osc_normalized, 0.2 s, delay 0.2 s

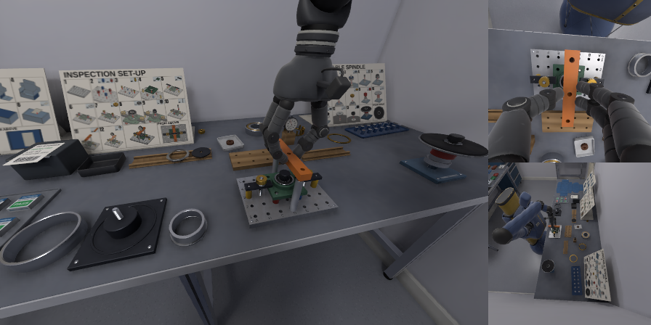R 446 -125 136, 0 6 -100, -16 99 5, 19, tips 0 -22 175, 15 20 177, -15 21 177. Base. Head -3 34. Camera 141 -9 317, 83 -4 -56, -5 -100 0

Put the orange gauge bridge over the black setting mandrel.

[0.000, -0.002, -0.005, 0.000, 0.000, 0.000, 0.94, 0.000, 0.000, 0.000, 0.000, 0.000, 0.000, 0.000, 0.000, 0.000, 0.000, 0.000, 0.000, 0.000, 0.000]
